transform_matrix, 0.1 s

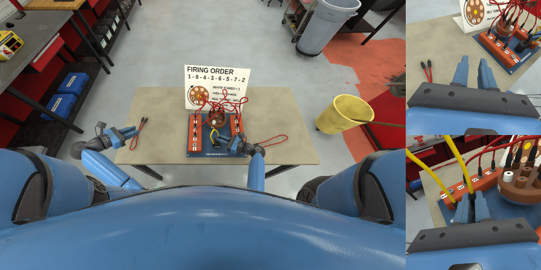R 437 -96 113, 49 84 -26, 87 -50 1, 13. L 430 350 222, 65 -61 -45, -68 -73 0, 23. Base. Head 0 63. Camera 92 -1 832, 45 0 -89, 0 -100 0
right matrix: 0.121 0.865 0.486 0.437 0.225 -0.501 0.836 -0.096 0.967 0.009 -0.255 0.113; gripper: 0.013
left matrix: 0.324 -0.684 0.654 0.430 -0.306 -0.730 -0.611 0.350 0.895 -0.002 -0.446 0.222; gripper: 0.023
base: 0.000 0.000 0.000
head: 0.000 1.099

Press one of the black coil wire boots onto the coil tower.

right matrix: 0.128 0.866 0.483 0.436 0.228 -0.500 0.836 -0.095 0.965 0.003 -0.261 0.102; gripper: 0.000
left matrix: 0.325 -0.684 0.653 0.430 -0.305 -0.730 -0.612 0.351 0.895 -0.001 -0.446 0.221
